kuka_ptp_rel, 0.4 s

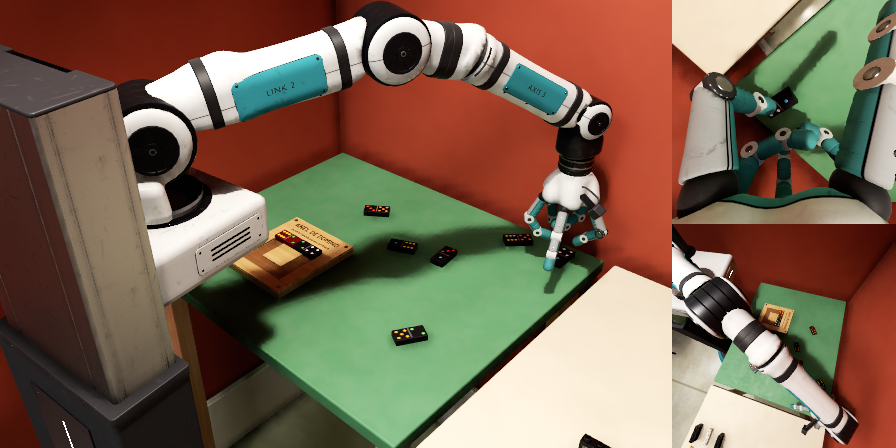R joints 31 72 49 0 59 -113, 677 -363 816, 0 0 -100, 12 99 0, 39, tips 0 -28 133, 113 -36 129, 16 22 133, -17 23 133, 21 7 102. Torso joints 705. Base. Camera -406 -719 1535, 65 55 -53, 63 -78 -3

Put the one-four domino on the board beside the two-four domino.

PTP_REL {A1 -0.20, A2 3.74, A3 -4.04, A4 0.00, A5 0.29, A6 0.20}
GRIP(39.1)
SET_little({little_x 0.0, little_y -0.1, little_z -2.9})
